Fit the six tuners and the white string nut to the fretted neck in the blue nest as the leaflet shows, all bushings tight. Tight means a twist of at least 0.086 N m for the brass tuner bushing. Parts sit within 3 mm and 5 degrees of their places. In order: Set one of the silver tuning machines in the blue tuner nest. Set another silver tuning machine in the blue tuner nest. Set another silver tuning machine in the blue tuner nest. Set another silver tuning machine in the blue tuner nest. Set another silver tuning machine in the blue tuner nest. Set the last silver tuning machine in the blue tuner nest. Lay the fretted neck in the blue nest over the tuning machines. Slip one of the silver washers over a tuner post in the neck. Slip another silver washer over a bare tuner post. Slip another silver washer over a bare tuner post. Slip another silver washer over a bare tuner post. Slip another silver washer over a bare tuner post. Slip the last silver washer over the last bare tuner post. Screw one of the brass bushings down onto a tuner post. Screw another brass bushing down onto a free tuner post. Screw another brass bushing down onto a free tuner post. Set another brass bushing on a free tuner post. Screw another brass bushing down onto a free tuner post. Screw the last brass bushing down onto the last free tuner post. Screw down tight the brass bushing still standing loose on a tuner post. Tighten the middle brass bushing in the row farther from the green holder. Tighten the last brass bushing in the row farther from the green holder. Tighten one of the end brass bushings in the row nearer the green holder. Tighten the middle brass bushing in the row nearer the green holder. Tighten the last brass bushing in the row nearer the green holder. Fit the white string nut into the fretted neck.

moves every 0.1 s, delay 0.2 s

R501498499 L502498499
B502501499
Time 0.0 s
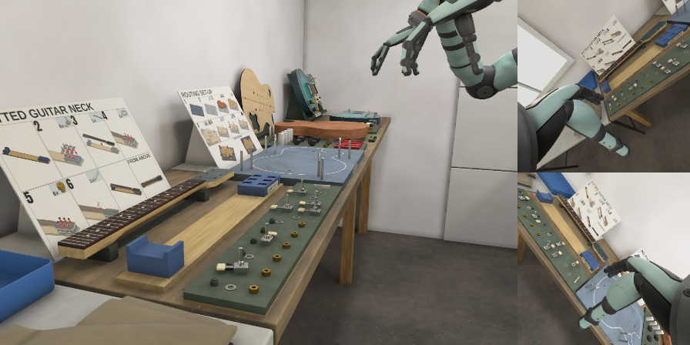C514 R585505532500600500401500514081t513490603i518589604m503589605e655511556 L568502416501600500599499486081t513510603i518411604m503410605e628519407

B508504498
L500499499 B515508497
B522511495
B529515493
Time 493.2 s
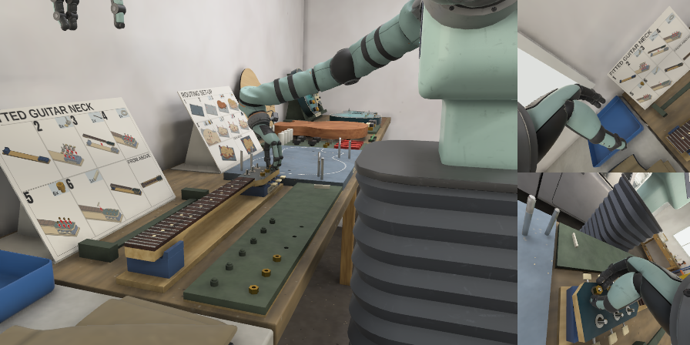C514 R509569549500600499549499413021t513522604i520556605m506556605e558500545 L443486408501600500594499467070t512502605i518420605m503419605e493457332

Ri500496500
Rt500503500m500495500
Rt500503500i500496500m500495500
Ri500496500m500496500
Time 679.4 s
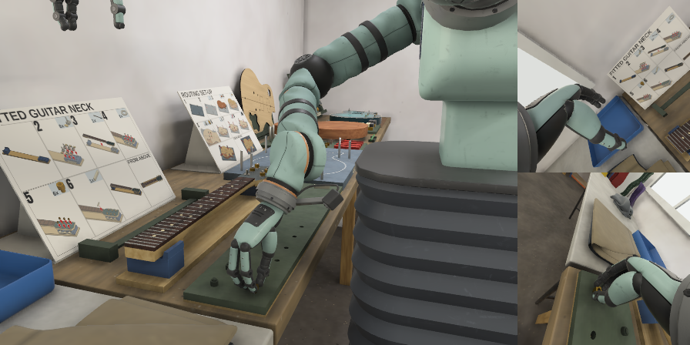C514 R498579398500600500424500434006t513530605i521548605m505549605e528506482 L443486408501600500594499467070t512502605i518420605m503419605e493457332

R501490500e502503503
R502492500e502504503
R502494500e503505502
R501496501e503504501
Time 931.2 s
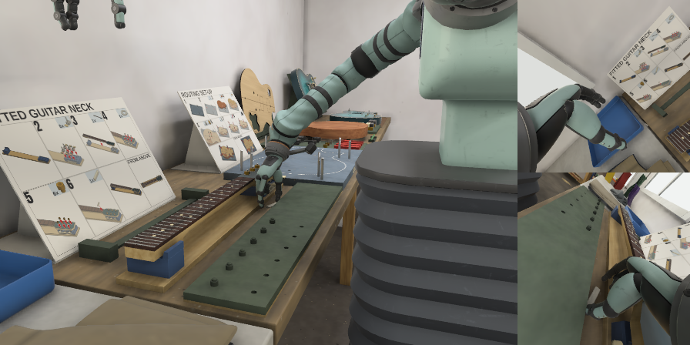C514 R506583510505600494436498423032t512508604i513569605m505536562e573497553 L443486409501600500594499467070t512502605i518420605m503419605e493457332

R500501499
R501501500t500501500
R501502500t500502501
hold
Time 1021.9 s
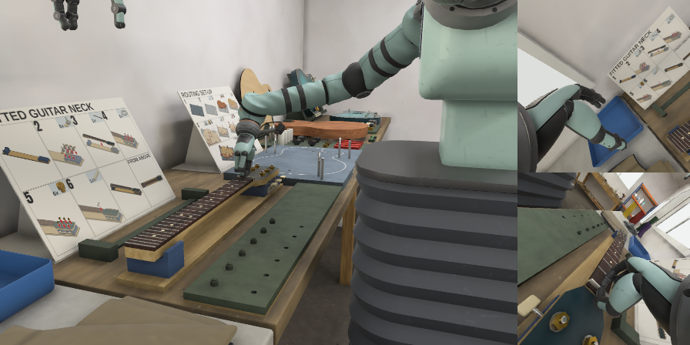C514 R490570517497600491468491406000t515532591i516545591m506538553e567509544 L443486408501600500594499467070t512502605i518420605m503419605e493457332

hold
hold
hold
hold
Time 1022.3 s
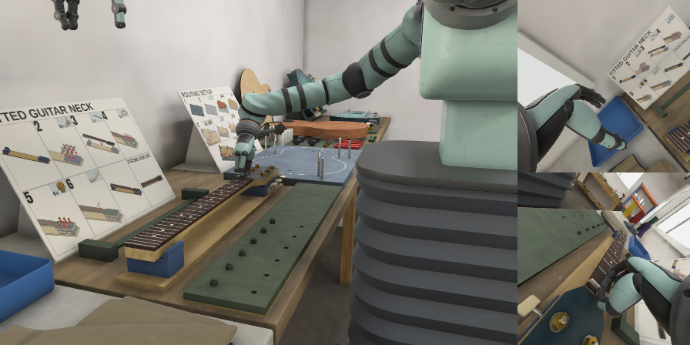C514 R490571517497600491468491406000t515532591i516545591m506538553e567509544 L443486409501600500594499467070t512502605i518420605m503419605e493457332

hold
R501499499
R502499499
Rt500504498i500497499
Rt500501499i500499499
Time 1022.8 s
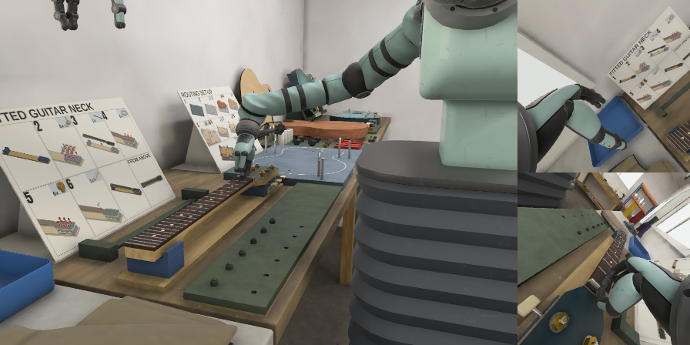C514 R490571517497600491468491406000t515532591i516545591m506538553e567509544 L443486409501600500594499467070t512502605i518420605m503419605e493457332

Rt500499500i500501500
Rt500498500
Rt500498500i500503500
R501498500t500497500i500503500
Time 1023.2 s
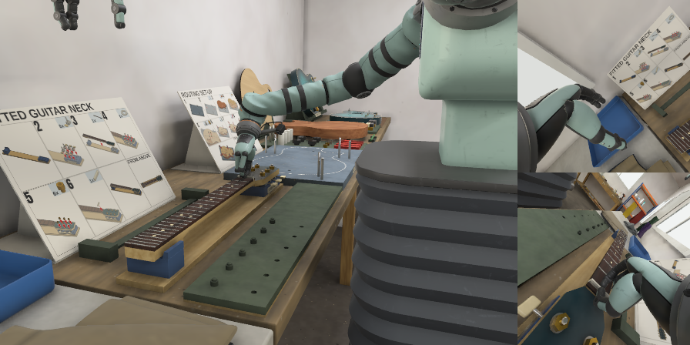C514 R490571517497600491469491406000t515531591i516545591m506538553e567509544 L443486408501600500594499467070t512502605i518420605m503419605e493457332

Rt500498500i499504500m500499503
Rt500499500m500499506
Rt500499500i499503501m500499507
R501497499t500498500i499503500m500500506
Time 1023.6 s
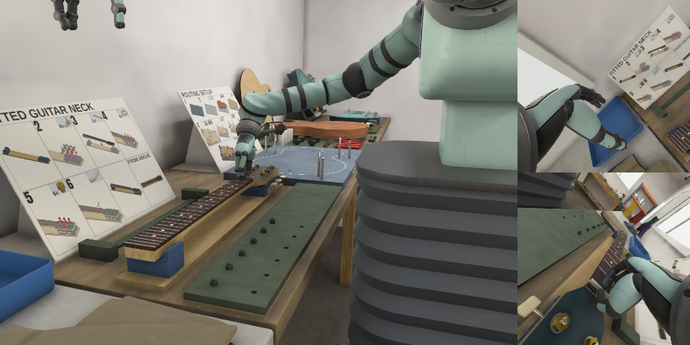C514 R490571517497600491469491406002t515529591i516549591m506537554e567509544 L443486409501600500594499467070t512502605i518420605m503419605e493457332

R501496499m500500504
R501494500t500497500i500503500
R501492500i500502500
R501491500t500497500i500502500
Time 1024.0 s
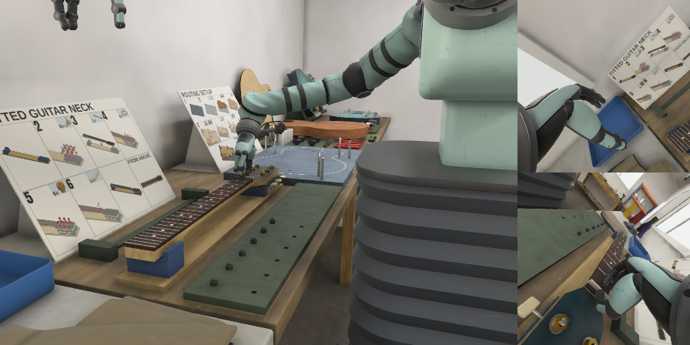C514 R490570517497600491469491406004t515527591i515552591m506536561e567509545 L443486408501600500594499467070t512502605i518420605m503419605e493457332

R501491500i500502500m500500501
R501492499t500498500
R501493499i500502500
R501495500t500499500
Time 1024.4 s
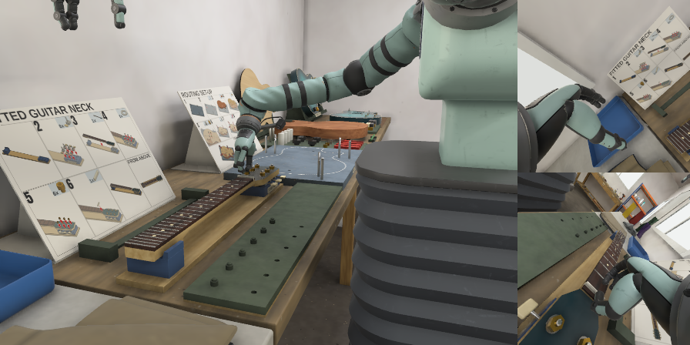C514 R491567517497600491468491406008t514524590i515554592m506536562e567507546 L443486409501600500594499467070t512502605i518420605m503419605e493457332

R501497500
hold
hold
R502495499500501500500t500498500i499502500
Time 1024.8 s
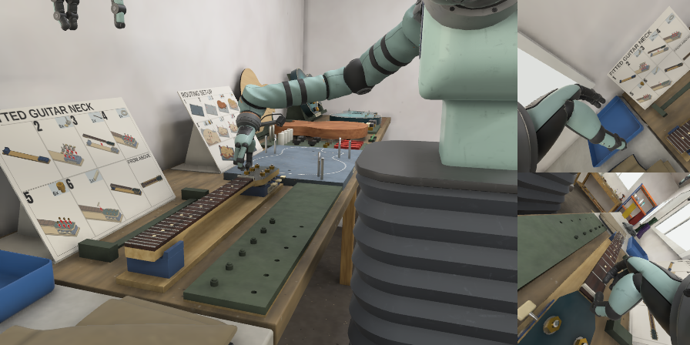C514 R491565517497600491469491406010t514523590i515556592m506536562e568507546 L443486409501600500594499467070t512502605i518420605m503419605e493457332

R503491499501503500500t500497500
R505486499501506499500t499492501i499507500
R507481499501508499500t500497500i500502500
R509479499502510499500t499493501i499506500
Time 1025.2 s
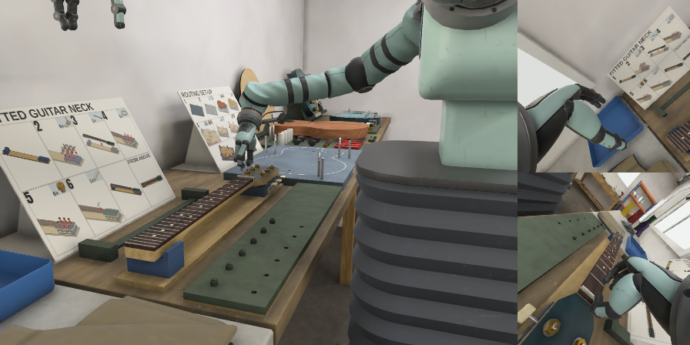C514 R492561517498600493462492408017t514519591i514560592m506536562e570505548 L443486409501600500594499467070t512502605i518420605m503419605e493457332

R511479499501513499500t500498500i500502500
R513481499500515499500t498493500i499507500
R515483499501516498500t500498499i500502500
R516484499501517498500t499494500i499506500
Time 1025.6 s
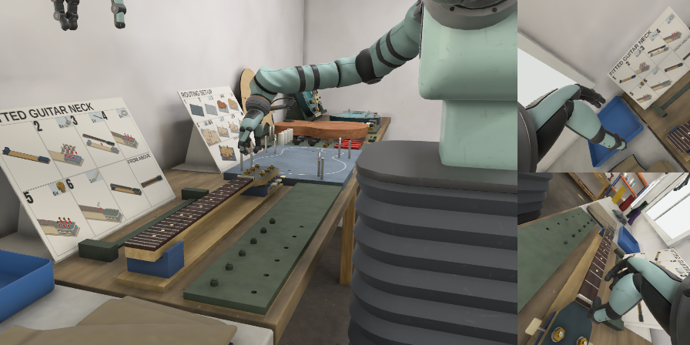C514 R496553517498600495446495416023t514515591i514564592m506536562e578499554 L443486409501600500594499467070t512502605i518420605m503419605e493457332

R517485499500517499500t500498500i500502500
R517486499500517500500t500493504i500507504
R517487498500517499500t500497503i500503502
R517486498500517499500t500494505i500506505
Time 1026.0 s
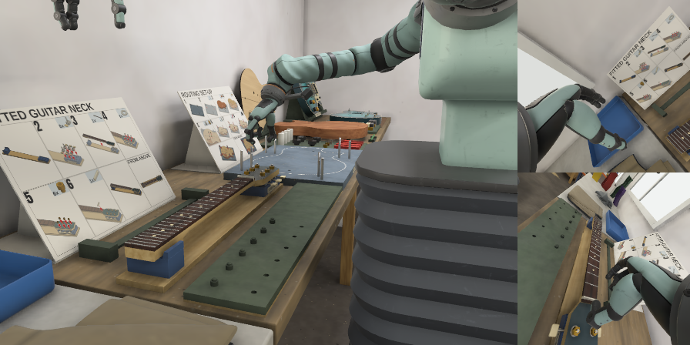C514 R503547517498600497426497433030t513510592i513569593m506536562e588491558 L443486409501600500594499467070t512502605i518420605m503419605e493457332

R517486499500517499500i500503502
R516486499500518499500t500493506i500508508
R516486498500518499500t500496505i500504505
R517486498501517500500t500495506i500506507
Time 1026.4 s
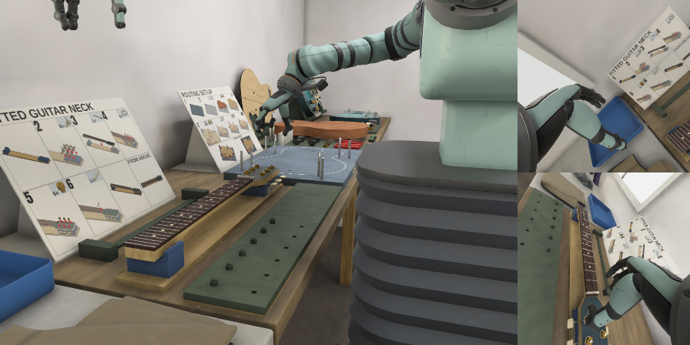C514 R510541517499600498410498456040t513504597i513576598m506536562e596483560 L443486409501600500594499467070t512502605i518420605m503419605e493457332

R516486499501516499500t500496504i500500502
R514487499500515499500t501493504i500505503
R513489499500513500500t500499502i500501501
R509492499500509500500t500497501i500504501
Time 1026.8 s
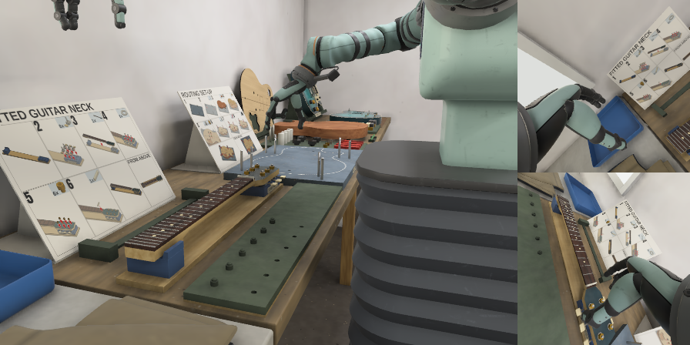C514 R516536516499600499402499479050t513497604i513581604m506536562e601477561 L443486409501600500594499467070t512502605i518420605m503419605e493457332

R506495499500506499500t499498500
hold
R501498500
hold
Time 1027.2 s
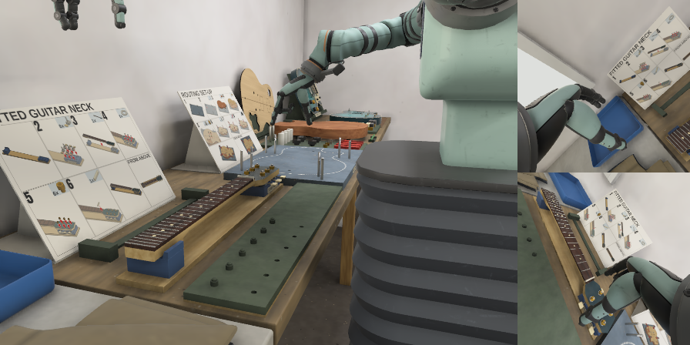C514 R519534516500600499401500489055t513493604i513585605m506536562e603475561 L443486409501600500594499467070t512502605i518420605m503419605e493457332

hold
hold
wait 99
R498502501500498501500t500502500i500499500
R494506504500496501500t500507502i500494502m500500499
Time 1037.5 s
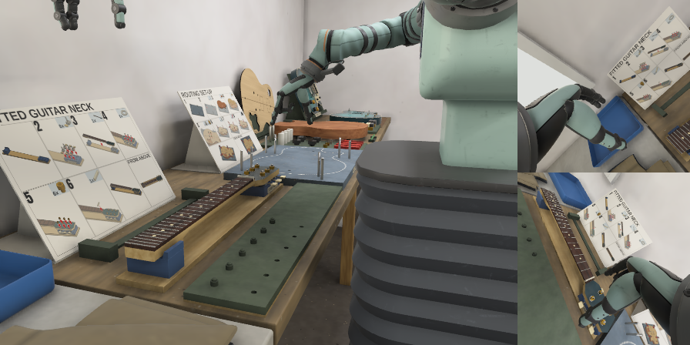C514 R519534516500600499401499489055t512493604i513585605m506536562e603475561 L443486409501600500594499467070t512502605i518420605m503419605e493457332

R489511508501493500500t500503500i500498500m499500500
R483516511501489500500t500504497i500494495
R480520512500487500500t500507493i500491489
R479522513500487500500t500510487i500490486
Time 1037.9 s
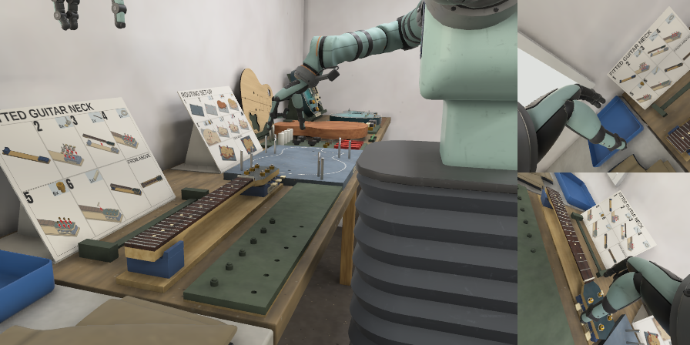C514 R513539520499600500403499478048t513498605i513580605m505536562e600480560 L443486409501600500594499467070t512502605i518420605m503419605e493457332

R478522514500486500500t500510488i500491490
R478522514500486501500t500507496i500498500m501500500
R479521514501486501500t500509499i501492498m501500498
R480521514501486501500t500502498i500497499m501500500
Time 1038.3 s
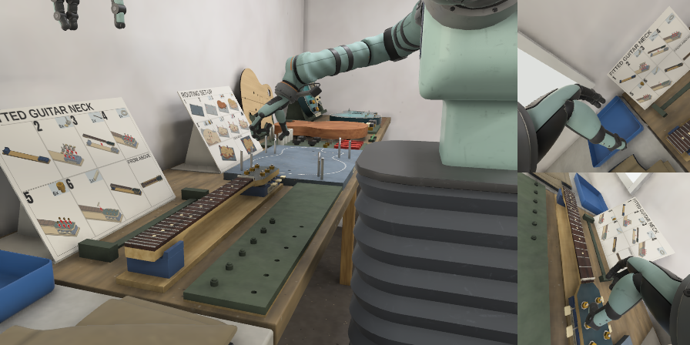C514 R503550526500600498409499458030t513509593i513568593m505536562e592487559 L443486409501600500594499467070t512502605i518420605m503419605e493457332

R480520514501487501500t501505497i501492497
R481519513501488500500t501506497i501494499m500500501
R486518509501491500500t501509499
R491516505501494501500t501509499i501495500
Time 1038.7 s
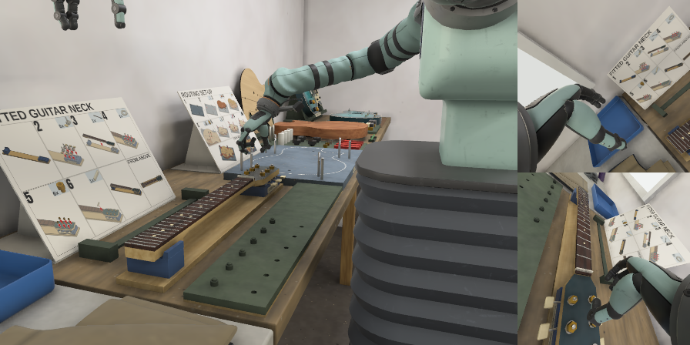C514 R494560532500600499420499440021t513515591i514561592m506536562e582496555 L443486409501600500594499467070t512502605i518420605m503419605e493457332

R496513502501496501500t501506500i501495500
R499511501501497500500t500499499i501495498m500500499
R500509501500498500500t500496500i500498500m499500500
R500507500500499501500t500501500
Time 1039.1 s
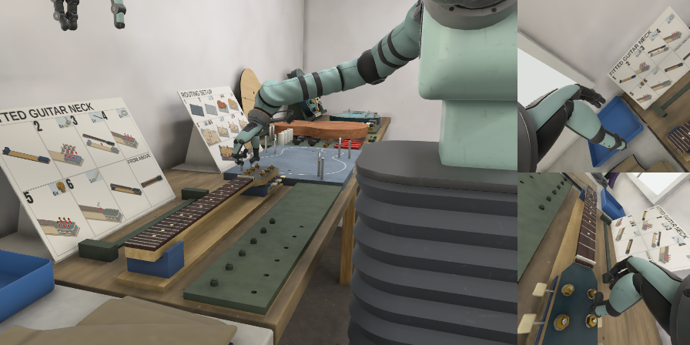C514 R491567534500600499425500434010t514523590i515555591m506536562e577501552 L443486409501600500594499467070t512502605i518420605m503419605e493457332

R500506500501499501500m500500501
R500505499t500502500i500498500
R500503499t500507497i501492497m500500498
R501502499t500501500i499500500m500501500
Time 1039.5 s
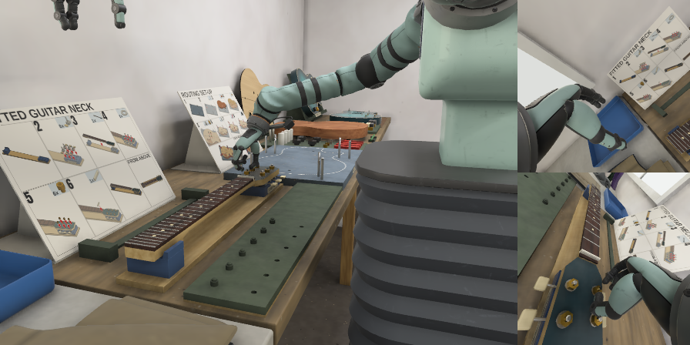C514 R491570534499600499426499433009t514524591i515554591m505536562e576504551 L443486409501600500594499467070t512502605i518420605m503419605e493457332

Ri499502501m500500501
R501500499m500500501
hold
hold
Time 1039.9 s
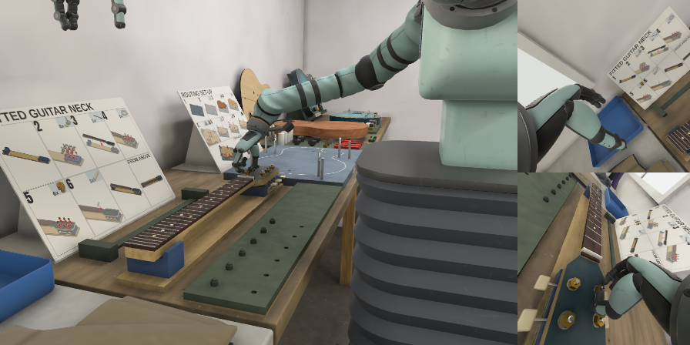C514 R491571534499600499426499433008t514525590i515554592m505537563e576504551 L443486409501600500594499467070t512502605i518420605m503419605e493457332

hold
Rt501505500i501495500
hold
Rt500502500i501495500
Rt500498500i501495500
hold
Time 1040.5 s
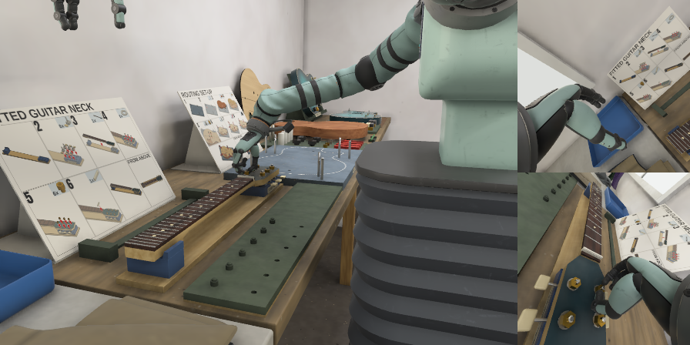C514 R491572534499600500426499433004t515527591i515550592m505536562e576504551 L443486409501600500594499467070t512502605i518420605m503419605e493457332

Rt501504497i501495497m500500499
Rt501512494i501490493m500500497
Rt502517491i502487490
Rt502516492m500500497
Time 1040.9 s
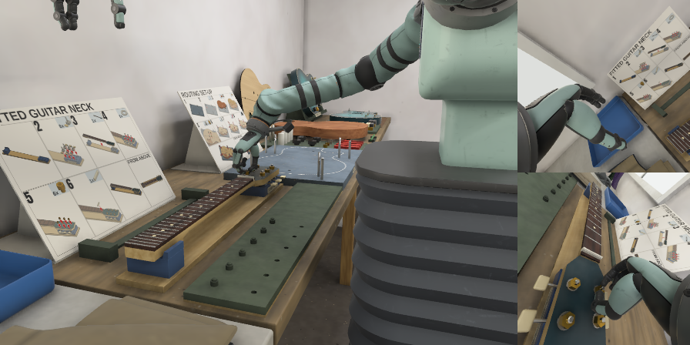C514 R491572534500600500426499433003t515526590i515548592m505536561e576504551 L443486408501600500594499467070t512502605i518420605m503419605e493457332

Rt502517491i503485490m500500497
hold
Rm500500497
hold
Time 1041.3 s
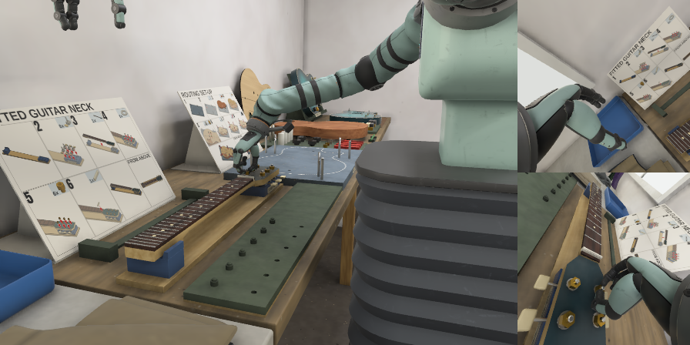C514 R491572534499600499426499433003t515527590i516548592m505537557e576504551 L443486409501600500594499467070t512502605i518420605m503419605e493457332

R501499499500501500500
R501499499500504500500m500500498
R501499500500507500500
R502499500500509500500
R501499500500510500500m500501498
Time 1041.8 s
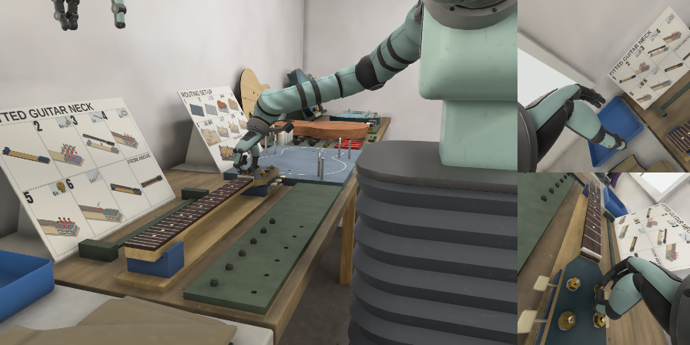C514 R491572534499600499423499436003t515527590i516548592m505537555e577504551 L443486409501600500594499467070t512502605i518420605m503419605e493457332

R501499500500511500500
R501499500500511500500
R501499500500511500500
R501499500500511500500
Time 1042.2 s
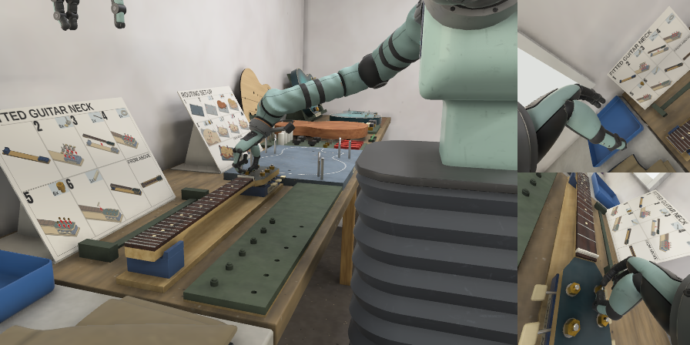C514 R491571534500600499414499449003t513527591i516548592m505538553e579503552 L443486408501600500594499467070t512502605i518420605m503419605e493457332

R501499501500511500500
R501499501500511500500
R501499501500512500500t506517491
R501499501500511500500
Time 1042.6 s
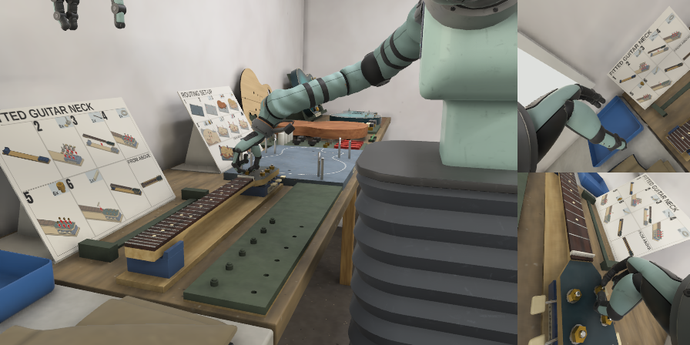C514 R491571534500600500407500464003t511527591i516548592m505538553e581502553 L443486408501600500594499467070t512502605i518420605m503419605e493457332

R501500501500508500500
R501500501500505501500
R501499501500503501500
Rt509517490
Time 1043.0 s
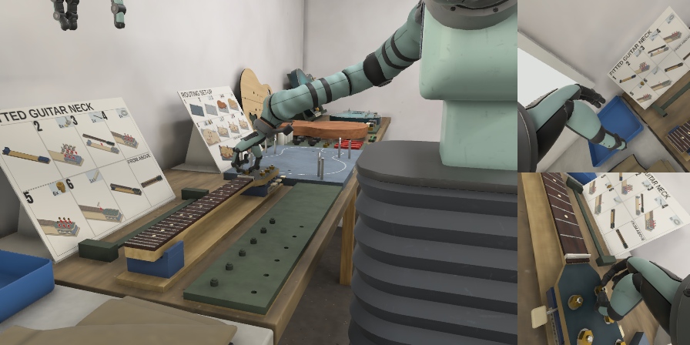C514 R491571534500600500403500477003t510527591i517548592m505538553e582503553 L443486408501600500594499467070t512502605i518420605m503419605e493457332

hold
hold
Rt505509496i501491495
Rt499500500i500499500
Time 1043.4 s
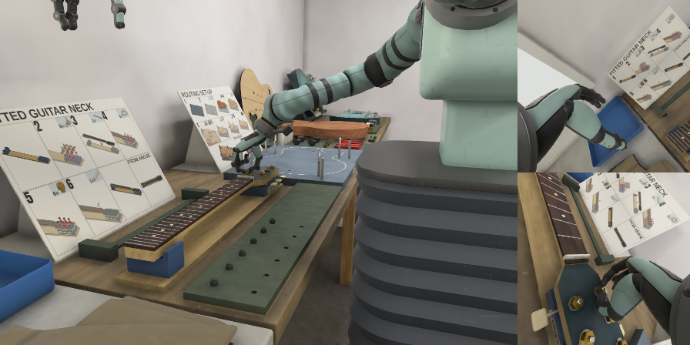C514 R491571534499600500402499479004t510527591i517548592m505538553e582503553 L443486408501600500594499467070t512502605i518420605m503419605e493457332

Rt499499500i499501500
R501500501t499498500i499502500
Rt500497500i500503500
R501499500t500496500i500503500
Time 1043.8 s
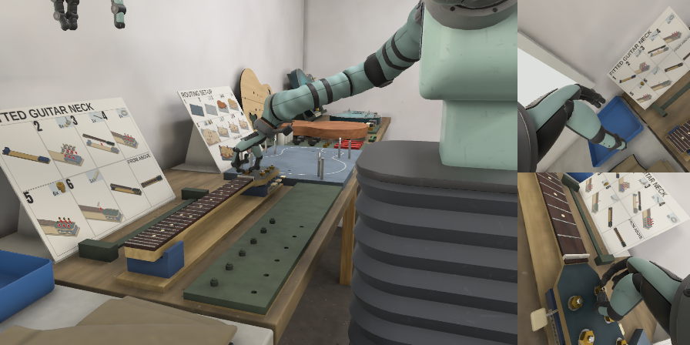C514 R491571534499600500402499479004t510526591i517549593m505538553e582503553 L443486408501600500594499467070t512502605i518420605m503419605e493457332

Ri500505500
Rt501499500m500500502
Rt503501500i499503499m500500505
Ri498501499m500500506
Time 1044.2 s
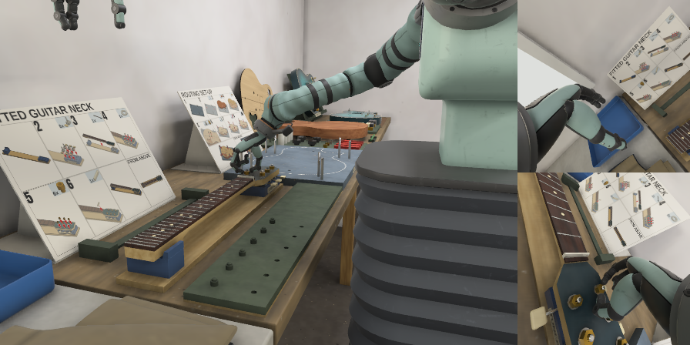C514 R491572535499600500402499479010t510523591i517553593m505538553e582503553 L443486409501600500594499467070t512502605i518420605m503419605e493457332

Rt503501500m500500505
Rt502501500m500500504
Rm500499504
R501498499
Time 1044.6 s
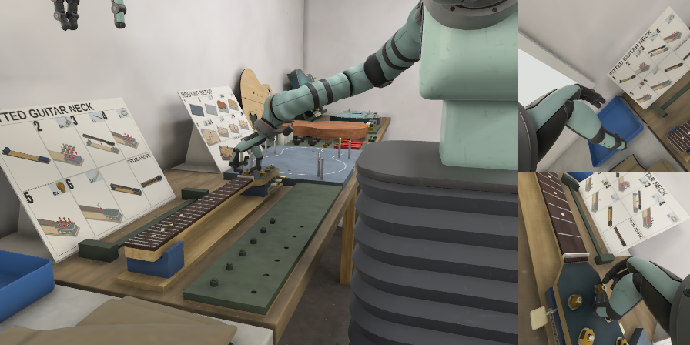C514 R491572534499600500402499479010t513524591i515555592m505537559e582503553 L443486409501600500594499467070t512502605i518420605m503419605e493457332

R501496499500499500500i500499500
R501494500500498500500
R501492500500497500500
R502491501500495500500
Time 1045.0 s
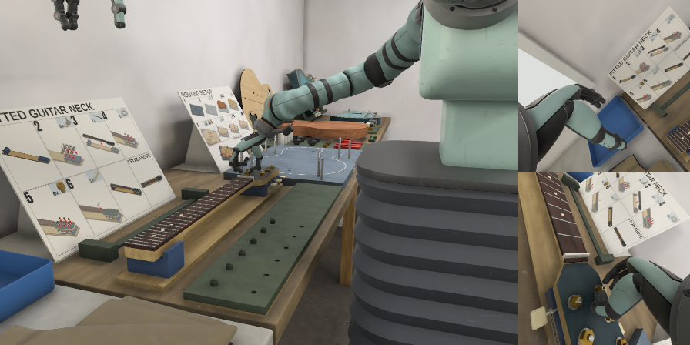C514 R491571534499600500402499478009t514524591i515555592m505536562e582502553 L443486409501600500594499467070t512502605i518420605m503419605e493457332

R503491504500492500500
R504494508500489500500
R505497512500486499500
R505498513500485499500
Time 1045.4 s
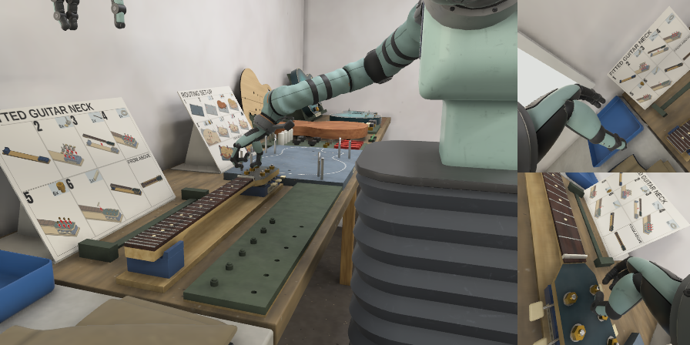C514 R491568536499600500405499468008t514524591i515554592m505536562e582499555 L443486409501600500594499467070t512502605i518420605m503419605e493457332

R505499513500485500500
R505501511500486500500
R504502507500490501500
R503503503500494501500
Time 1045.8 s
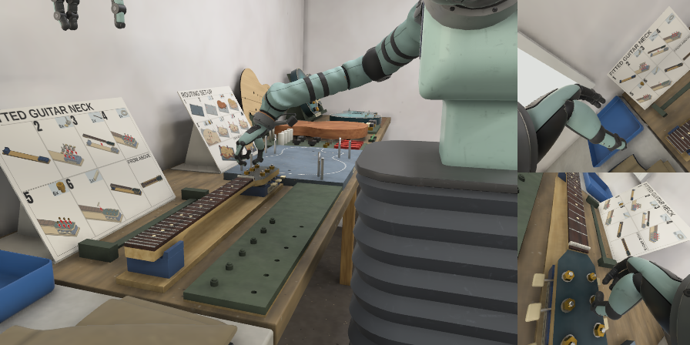C514 R493568542500600499415500448008t514524591i515554592m505536562e581500554 L443486409501600500594499467070t512502605i518420605m503419605e493457332

R501504501500497500500
R501504500
R501503499
R501502500
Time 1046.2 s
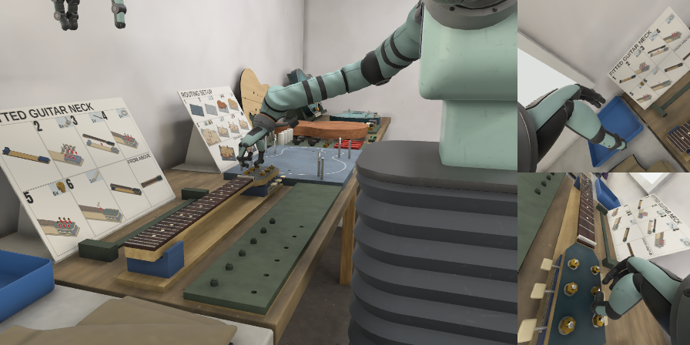C514 R494570543499600499419499441008t514524591i515554592m505536562e580502553 L443486409501600500594499467070t512502605i518420605m503419605e493457332

R501501500
R501500499
hold
hold
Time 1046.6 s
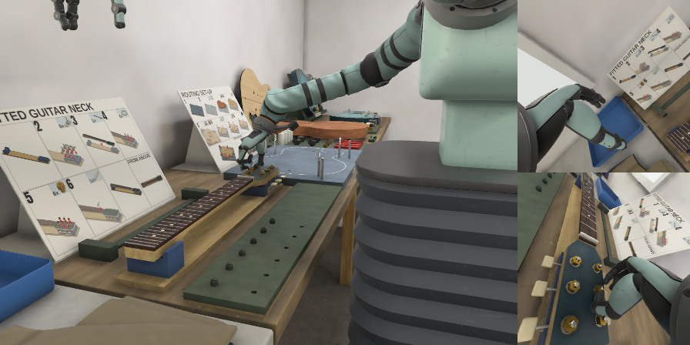C514 R494572543499600499419499441008t514524591i515554592m505536562e580502553 L443486409501600500594499467070t512502605i518420605m503419605e493457332

Rt500502500i500497500
Rt501504500i501495500
hold
Rt500499500i500495500
Ri500495500
Ri500500499
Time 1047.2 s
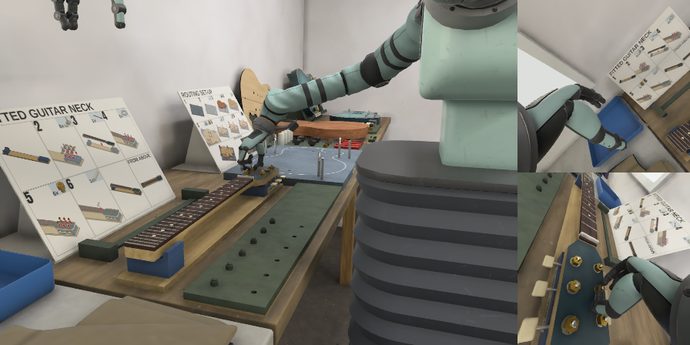C514 R494572543499600499419499441004t515526591i515550592m505536562e580502553 L443486409501600500594499467070t512502605i518420605m503419605e493457332

Rt501506497i501495496m500500499
Rt501512494i502490493m500500497
Rt502516492i503487492
Rm500500497
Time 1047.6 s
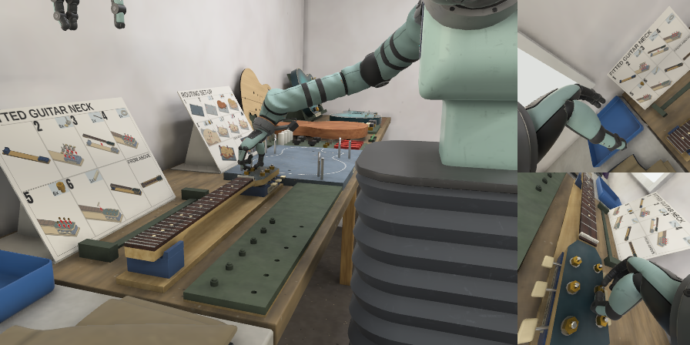C514 R494572543500600499419499441004t514526590i516548591m505536562e580502553 L443486409501600500594499467070t512502605i518420605m503419605e493457332

Rt502516492i503486492m500500497
hold
Rm500500497
Rt502516491
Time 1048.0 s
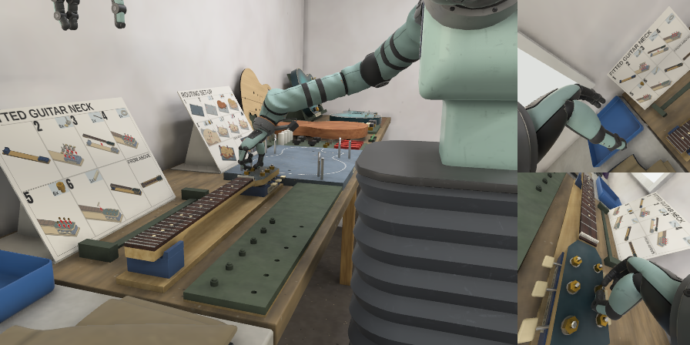C514 R494572543499600499419499441003t514526591i515548591m505536558e580502553 L443486409501600500594499467070t512502605i518420605m503419605e493457332

R501499500500503500500
R501499500500506500500i503486491m500500498
R501499500500508500500e501495503
R501499500500509500500
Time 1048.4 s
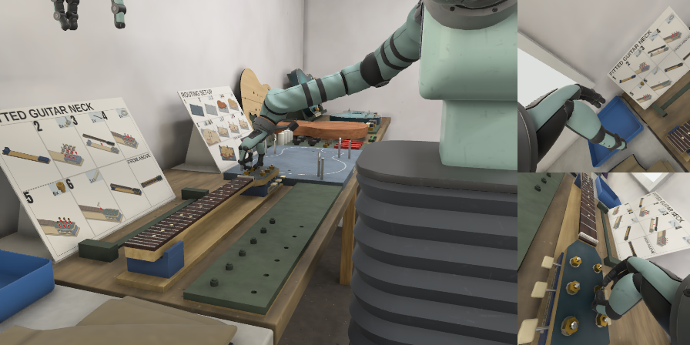C514 R494571543500600499417499444003t514526591i515548591m505536555e581502553 L443486409501600500594499467070t512502605i518420605m503419605e493457332

R501499500500510500500m500501499
R501499501500511500500
R501499501500511500500
R501499501500511500500
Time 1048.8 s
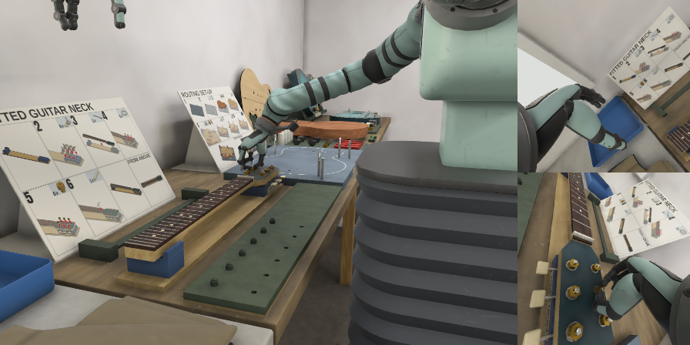C514 R494571543500600499410499456003t513527591i516548591m505537554e582499554 L443486408501600500594499467070t512502605i518420605m503419605e493457332

R501499501500511500500
R501499501500511500500
R501499501500510500500
R501499502500510500500
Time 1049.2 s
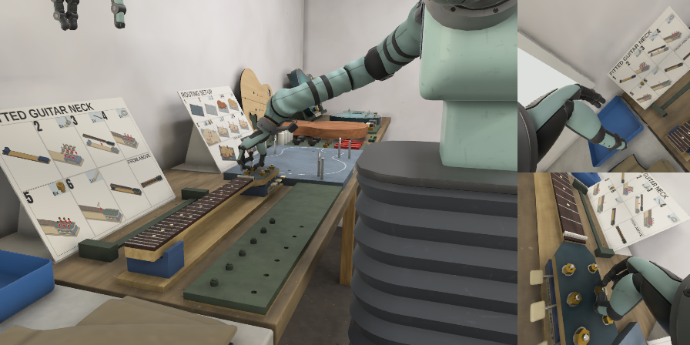C514 R494571543500600499404500471004t511526591i516548592m505537553e583498555 L443486408501600500594499467070t512502605i518420605m503419605e493457332

R501499502500509500500t507517491
R501499502500508501500
hold
hold
